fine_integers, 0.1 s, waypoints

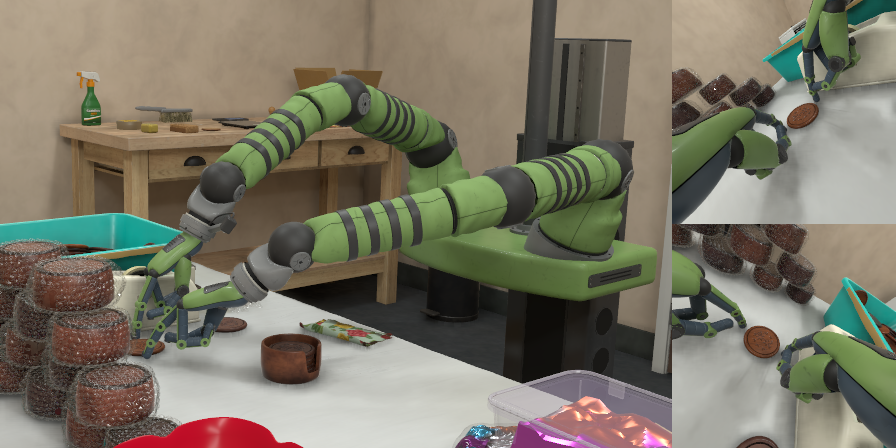R 853 -51 21, -10 3 -99, 96 -26 -10, 0, tips 35 91 108, 30 119 144, 5 30 68. L 913 99 -3, 16 -13 -98, -75 63 -21, 0, tips 35 -91 108, 30 -119 144, 6 -30 68. Camera 1652 1312 502, -63 -75 -19, -77 64 3
85317,-5131,2063,-24270,-18599,969,0,3500,9085,10838,2960,11923,14391,531,3029,6806,91254,9903,-259,-12873,27513,-2924,0,3521,-9119,10842,2974,-11896,14366,584,-3021,6751

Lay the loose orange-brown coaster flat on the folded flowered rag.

85564,-4219,1928,-24165,-18682,1027,0,3462,9162,10926,2963,11852,14317,528,3031,6795,90940,9016,-449,-12857,27471,-2858,0,3515,-9135,10819,2965,-11850,14333,587,-3023,6741
